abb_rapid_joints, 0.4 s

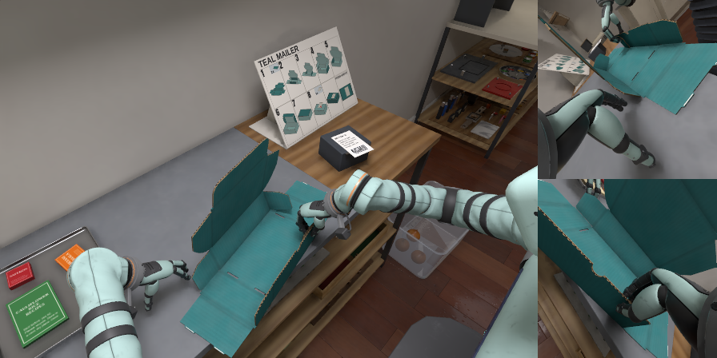R joints 44 35 -35 120 68 -115 83, 476 -105 905, -2 -1 -100, 97 25 -2, 3, tips 13 32 103, 17 49 104, 3 47 104. L joints 62 41 -32 55 123 -102 -40, 596 225 885, -1 0 -100, -6 100 0, 81, tips 13 11 103, 18 -89 104, 3 -89 106. Torso joints 234. Base. Camera 170 332 1575, 52 -51 -68, -70 -72 0
T_ROB_R: MoveAbsJ [44.4,35.3,-34.8,120.5,68.1,-115.2,82.9], vmax, fine, tool0;
T_ROB_R: g_MoveTo 3.4;
T_ROB_R: Set_thumb [12.6,31.9,103.4];
T_ROB_R: Set_index [16.8,49.1,103.5];
T_ROB_R: Set_middle [2.8,46.7,104.2];
T_ROB_L: MoveAbsJ [62.4,40.8,-31.6,55.4,123.1,-101.8,-40.1], vmax, fine, tool0;
T_ROB_L: g_MoveTo 80.6;
T_ROB_L: Set_thumb [12.9,10.6,103.0];
T_ROB_L: Set_index [17.7,-89.5,104.1];
T_ROB_L: Set_middle [3.4,-89.4,105.5];
Set_torso [234.1];
Set_base [0.0,0.0,0.0];

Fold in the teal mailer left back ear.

T_ROB_R: MoveAbsJ [44.1,35.2,-35.1,120.2,67.5,-114.7,82.5], vmax, fine, tool0;
T_ROB_R: g_MoveTo 0.0;
T_ROB_R: Set_thumb [14.1,56.1,92.1];
T_ROB_R: Set_index [16.7,39.1,99.6];
T_ROB_R: Set_middle [4.0,33.7,97.6];
T_ROB_L: MoveAbsJ [63.6,38.7,-32.5,55.3,120.9,-100.3,-39.2], vmax, fine, tool0;
T_ROB_L: Set_thumb [13.2,9.6,103.3];
T_ROB_L: Set_index [17.3,-89.3,104.1];
T_ROB_L: Set_middle [3.5,-89.6,105.5];
Set_base [0.1,0.0,0.0];
